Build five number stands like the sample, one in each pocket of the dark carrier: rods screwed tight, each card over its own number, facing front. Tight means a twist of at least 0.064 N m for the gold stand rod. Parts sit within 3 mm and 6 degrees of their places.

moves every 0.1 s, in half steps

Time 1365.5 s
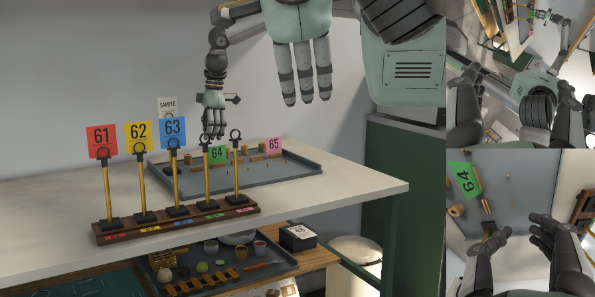C515 R486589622487599490543497410029t500476645i523522647m500523646r477523646e562486616 L525506407517547587492413549126t500576645i523426647m500426647r477426647e598453356

R522530584503500501500
R523534582
R520532581e491540495
R519530577501500502500 Le497500499
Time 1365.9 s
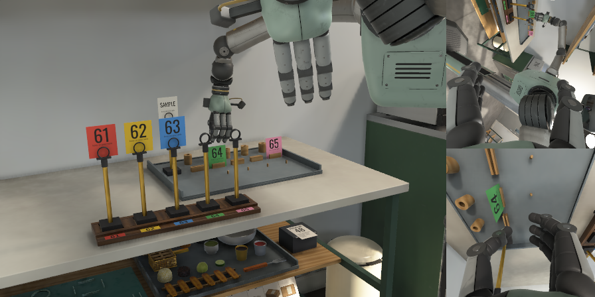C515 R491596641487599491543498410029t500476645i523522647m500523646r477523646e561493615 L525506407517547587492413549126t500576645i523426647m500426647r477426647e599454356

R511528565e469544479
R500528555
R500542530
R498538514503500501500
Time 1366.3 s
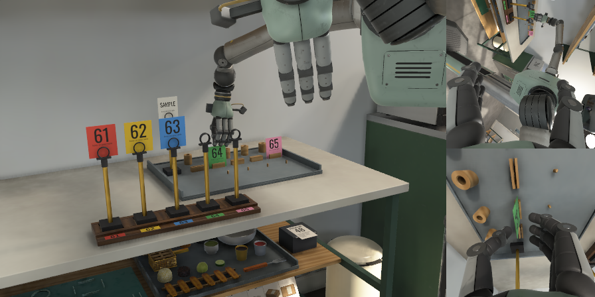C515 R491604652486599491543497410029t500476645i523522647m500523646r477523646e553503610 L525506407517547587492413549126t500576645i523426647m500426647r477426647e598452356

R502536504
R504530500
R504520498
R501510497
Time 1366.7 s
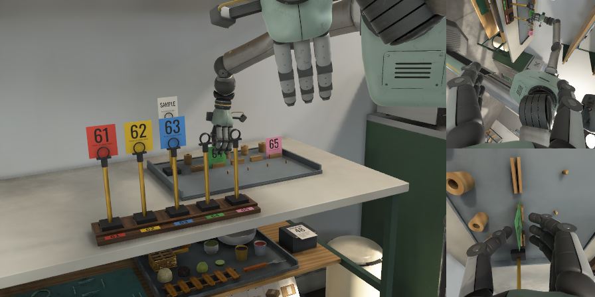C515 R491610653486599492543498410029t500476645i523522647m500523646r477523646e551509607 L525506407517547587492413549126t500576645i523426647m500426647r477426647e598452356

R501502497
hold
R504498498
hold
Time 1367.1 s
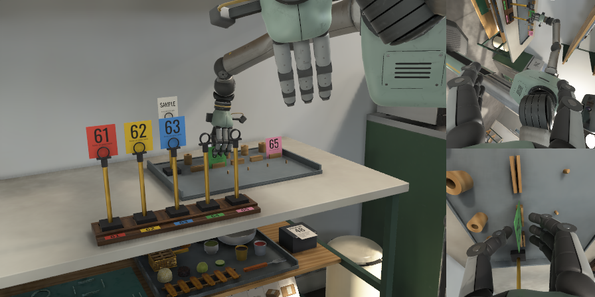C515 R491611653486599492543498410029t500476645i523522647m500523646r477523646e551509607 L525506407517547587492413549126t500576645i523426647m500426647r477426647e598452356

hold
R502498499
hold
hold
hold
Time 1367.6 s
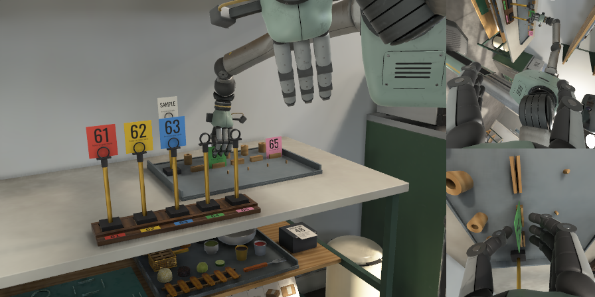C515 R491611653486599492543498410029t500476645i523522647m500523646r477523646e551509607 L525506407517547587492413549126t500576645i523426647m500426647r477426647e598452356

hold
R503498497
hold
R503498497
hold
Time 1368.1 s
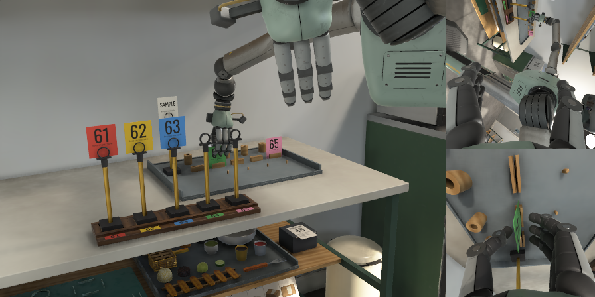C515 R491611652486599492543498410029t500476645i523522647m500523646r477523646e552509607 L525506407517547587492413549126t500576645i523426647m500426647r477426647e598452356

hold
Rt500502500i500498500m500499500r500499500
Rt500505500i500495500m500496500r500496500
Rt500505500
Rt500505500i500495500m500496500r500496500
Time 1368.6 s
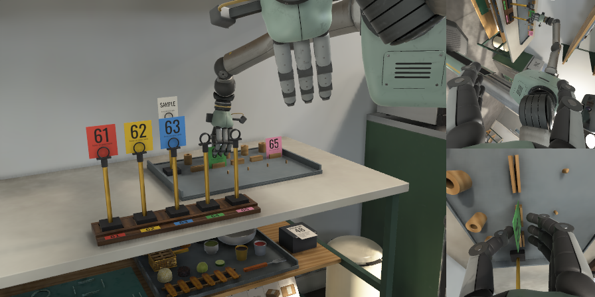C515 R491611652486599492543498410022t500480645i523518647m500520646r477519646e552509607 L525506407517547587492413549126t500576645i523426647m500426647r477426647e598452356

Rt500505500i500495500m500496500r500496500
Rt500505500i500495500m500496500r500496500
Rt500505500i500495500m500496500r500496500
Rt500505500i500495500m500496500r500496500
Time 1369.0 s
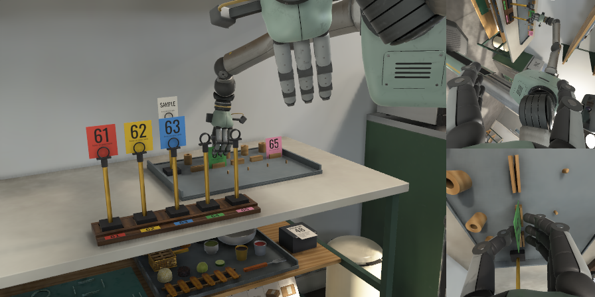C515 R491611652486599492543498410012t500485645i523513647m500515646r477515646e552509607 L525506407517547587492413549126t500576645i523426647m500426647r477426647e598452356

Rt500505500i500495500m500496500r500496500
Rt500505500i500495500m500496500r500496500
Rt500505500i500495500m500496500r500496500
Rt500505500i500495500m500496500r500496500
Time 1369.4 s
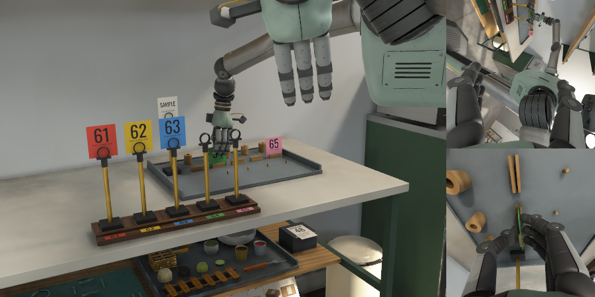C515 R491611652486599492543498410003t500490645i523507647m500511646r477511646e552509607 L525506407517547587492413549126t500576645i523426647m500426647r477426647e598452356

Rt500504500m500496500r500496500
Rt500500499i500499499m500495500r500496500
Rt500500499i500500499m500495500r500495500
Rt500504499i500497499m500500499r500499500
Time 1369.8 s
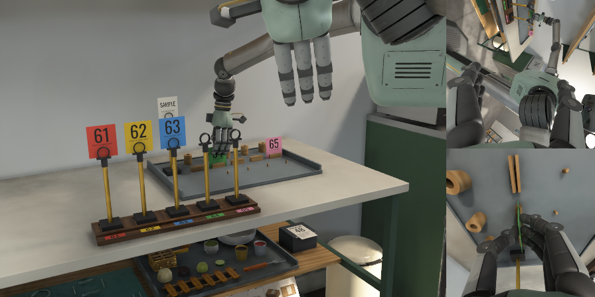C515 R491611652486599492543498410000t500490645i523507647m500507647r477507647e552509607 L525506407517547587492413549126t500576645i523426647m500426647r477426647e598452356

Rt500509497i500495499m500500499r500499499
Rt500513494i500493497m500498498r500498498
Rt500512494i500493497m500496498r500496497
Rt500511495m500495498r500495498
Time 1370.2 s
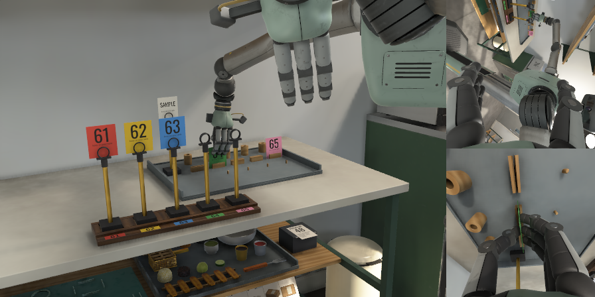C515 R491611652486599492543498410000t500493645i523506647m500508646r477508646e552509607 L525506407517547587492413549126t500576645i523426647m500426647r477426647e598452356

R502492499r500495498
R502488499
R502480499
R504474498
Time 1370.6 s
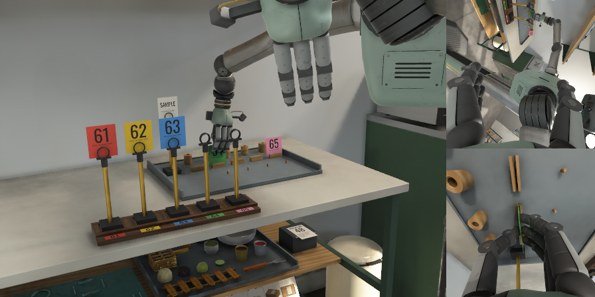C515 R491608652486599492543498410000t500493645i523506647m500507646r477508646e552507608 L525506407517547587492413549126t500576645i523426647m500426647r477426647e598452356

R504466498
R504460494
R505458482
R507458471497498499500
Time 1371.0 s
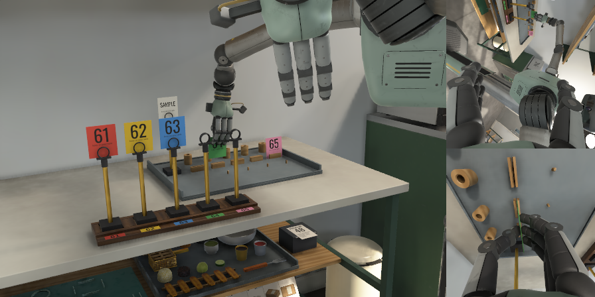C515 R492600650486599492543498410000t500493645i523506647m500507646r477508646e556500612 L525506407517547587492413549126t500576645i523426647m500426647r477426647e598452356

R507458451497496499500
R505462437497496499500
R497464429497496499500
R487466425
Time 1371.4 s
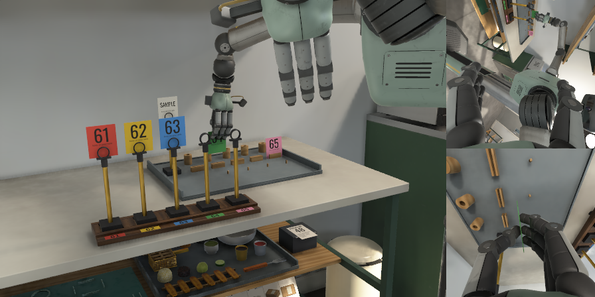C515 R491592636487599490546497411000t500493645i523506647m500507646r477508646e564492617 L525506407517547587492413549126t500576645i523426647m500426647r477426647e598452356

R482468425497498499500
R482466425
R482464425497498499500e494476496
R485466426
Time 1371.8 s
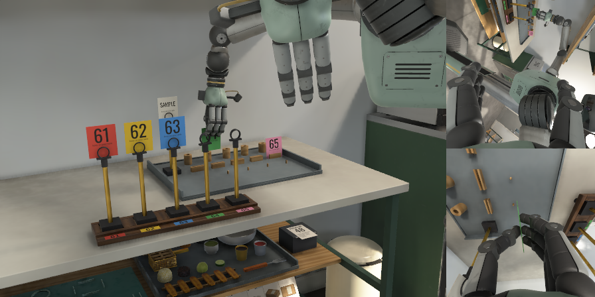C515 R487586620488599489547496412000t500493645i523506647m500507646r477508646e565488617 L525506407517547587492413549126t500576645i523426647m500426647r477426647e598453356

R485464426499498498500
R484464424
R487464425497498499500
R490460428
